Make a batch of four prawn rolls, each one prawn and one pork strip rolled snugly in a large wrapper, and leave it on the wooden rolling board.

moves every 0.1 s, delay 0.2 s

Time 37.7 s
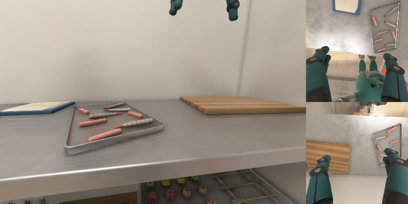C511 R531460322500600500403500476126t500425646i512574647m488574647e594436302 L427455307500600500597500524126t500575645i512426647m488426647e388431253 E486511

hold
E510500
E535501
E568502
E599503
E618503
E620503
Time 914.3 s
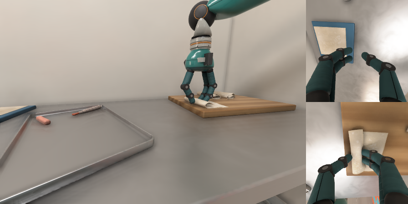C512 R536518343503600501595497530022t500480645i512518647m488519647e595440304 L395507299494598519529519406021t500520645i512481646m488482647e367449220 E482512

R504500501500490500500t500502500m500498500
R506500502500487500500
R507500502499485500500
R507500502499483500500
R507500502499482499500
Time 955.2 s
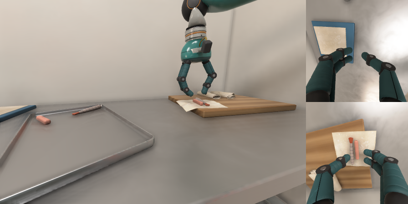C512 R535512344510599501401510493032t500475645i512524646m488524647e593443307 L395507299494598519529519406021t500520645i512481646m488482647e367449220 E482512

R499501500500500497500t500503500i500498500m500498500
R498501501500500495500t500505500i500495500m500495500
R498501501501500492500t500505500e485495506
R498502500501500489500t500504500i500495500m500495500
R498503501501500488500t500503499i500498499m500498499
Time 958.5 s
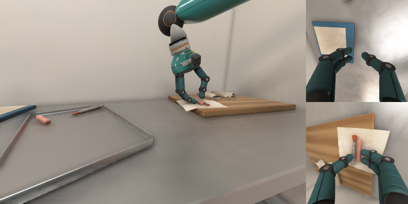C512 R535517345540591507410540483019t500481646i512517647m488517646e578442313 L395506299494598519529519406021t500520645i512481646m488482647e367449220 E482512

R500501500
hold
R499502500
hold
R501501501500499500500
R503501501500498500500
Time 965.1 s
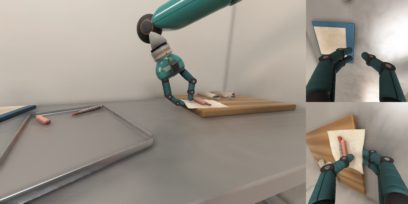C512 R526519344550586505414550491012t500485646i512514647m488515646e564444317 L395507299494598519529519406021t500520645i512481646m488482647e367449220 E482512

Rt500505500i500495500m500495500
Rt500505500i500495500m500500501
Rt500505500i500495500m500501500
Rt500505500i500495500
Rt500505500i500500499
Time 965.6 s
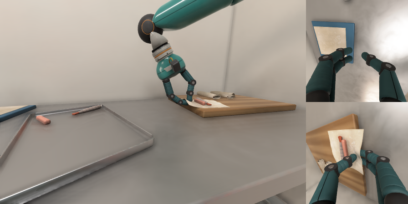C512 R527519345550586505414550491001t500492646i512508647m488512647e564444317 L394507299494598519529519406021t500520645i512481646m488482647e367449220 E482512

Rt500502499i500497499m500496499
Rt500505497i500494497m500493498
Rt500505497i500493498
hold
hold
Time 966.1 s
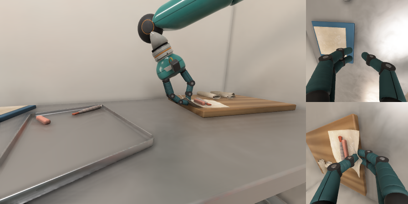C512 R527519345550587505414550491000t500496645i512508647m488511647e564444317 L395507299494598519529519406021t500520645i512481646m488482647e367449220 E482512

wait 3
R500500500
R499499500500500501500
R499497500500500502500
R500495500500500503500
R502494501499500505500
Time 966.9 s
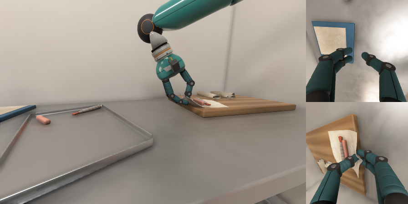C512 R527519345549587505413549491000t500497645i512507647m488509646e565444317 L395507299494598519529519406021t500520645i512481646m488482647e367449220 E482512

R504494501499501507500
R506495501499501508500t500502498i500496498m500498499
R506495500499501509500t500502499
R506496500499501510500
R506496500499501511500
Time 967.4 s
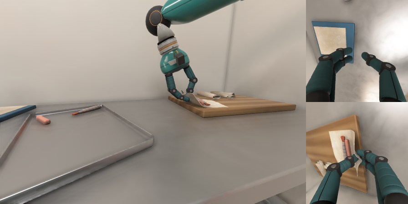C512 R528516345540592504409540491000t500496645i512507647m488509646e571443315 L395507299494598519529519406021t500520645i512481646m488482647e367449220 E482512

R507497500499502511500
R508497501499502512500e525498490
R509498500499501512500
R509498500499501512500
R509499500499501513500
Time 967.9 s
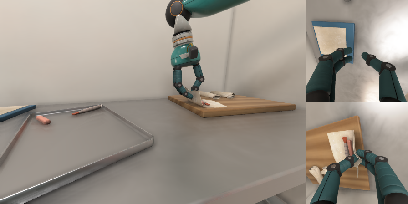C512 R532514345518598501402518493000t500496645i512506647m488509646e588442309 L394506299494598519529519406021t500520645i512481646m488482647e367449220 E482512

R509500500499501513500
R509500500499501513500
R508500500499501513500
R508500500499500513500
R508501500499500512500
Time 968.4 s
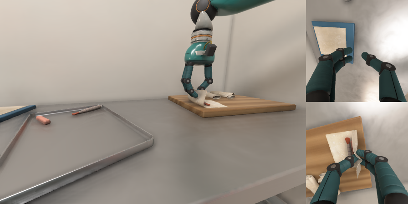C512 R536514345493600500400493495000t500496645i512506647m488509646e602445302 L394507299495598519529519406021t500520645i512481646m488482647e367449220 E482512

R508502501499500512500
R508502501500500512500
R507502501500500510500
R505502500499500507500
R503501500499500504500
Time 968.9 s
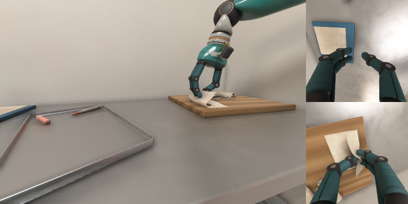C512 R540515345470596499405470495000t500496645i512506647m488508646e611448295 L395507299494598519529519406021t500520645i512481646m488482647e367449220 E482512

hold
hold
hold
R499500500501499498500
R499500501501498496500
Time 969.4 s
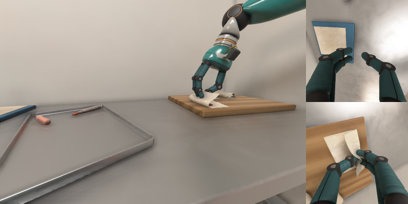C512 R540515345466594498406465495000t500496645i512506647m488508646e613449294 L394507299494598519529519406021t500520645i512481646m488482647e367449220 E482512

R498500500500497494500
R497500499500497493500
R497501499501497492500
R497501499501497492500
R498501499501497492500
